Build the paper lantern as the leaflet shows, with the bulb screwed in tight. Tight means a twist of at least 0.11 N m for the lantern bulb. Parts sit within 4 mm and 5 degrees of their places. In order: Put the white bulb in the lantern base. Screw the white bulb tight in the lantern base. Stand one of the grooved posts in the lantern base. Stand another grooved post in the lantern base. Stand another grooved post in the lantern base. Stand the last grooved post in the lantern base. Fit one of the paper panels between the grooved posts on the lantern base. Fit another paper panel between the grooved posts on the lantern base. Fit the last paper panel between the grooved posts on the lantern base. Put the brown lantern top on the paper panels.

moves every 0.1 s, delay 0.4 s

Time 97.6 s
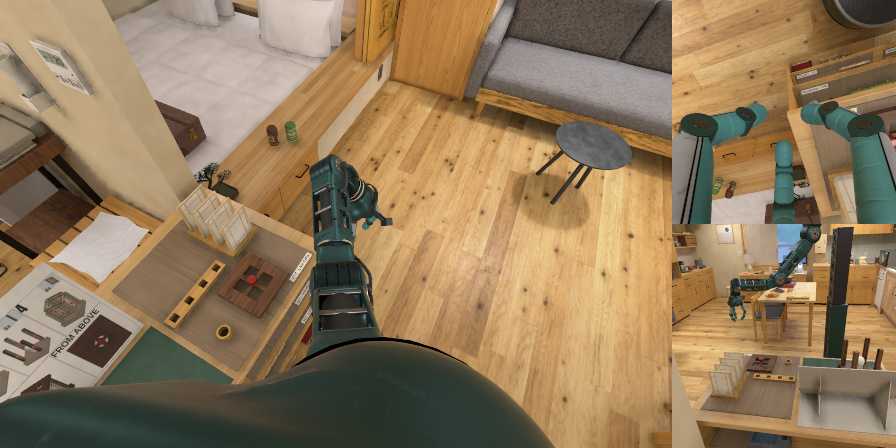C556 R513686376500600500404500474038t500473653i524514652m476514652e501626306

B529500502
R502502504 B543500502
B553500502
B558500502
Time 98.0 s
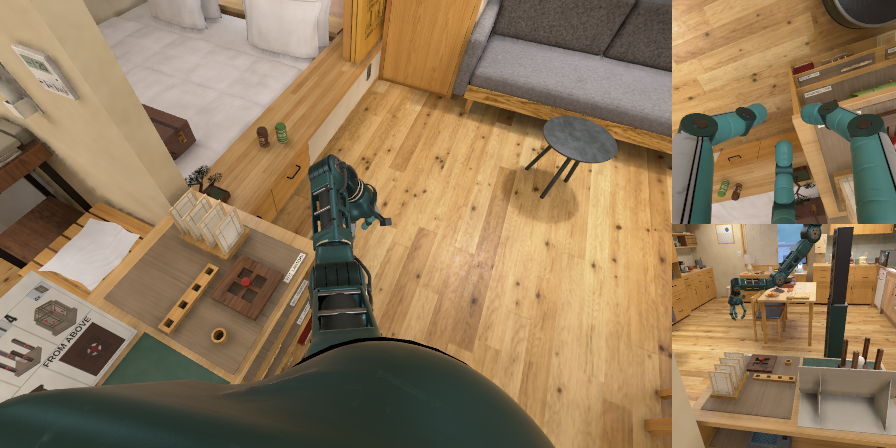C556 R513686376500600500404500473038t500473653i524514652m476514652e501626306

B557500502
B551500501
B540500501
B526500500
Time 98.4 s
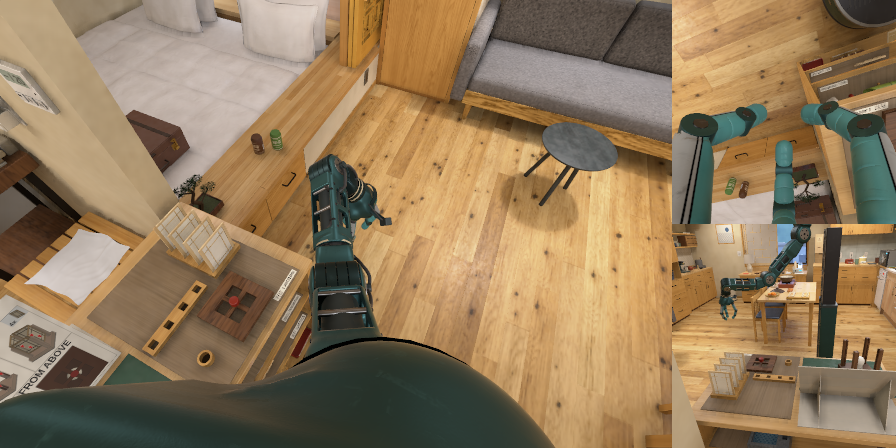C556 R513686376500600500404500474038t500473653i524514652m476514652e500626303

B511500501
B502500505
B500500512
B501500521
